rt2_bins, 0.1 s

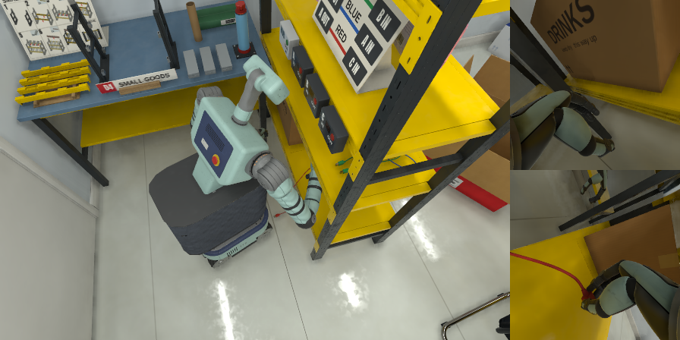R 553 -129 428, 35 -10 -93, 28 96 0, 11, tips 13 27 105, 18 51 105, 3 51 105. L 444 222 366, 22 -18 -96, -73 -69 -4, 44, tips 13 -11 105, 18 -67 105, 3 -68 105. Base. Camera -139 -680 1829, 24 44 -86, 84 -54 -5

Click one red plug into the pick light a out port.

0 122 133 132 128 128 128 255 128 128 128 128 128 128 128 128 128 128 128 128 128 128 128 116 128 128 128 128 128 128 128 128 128 128 128 128
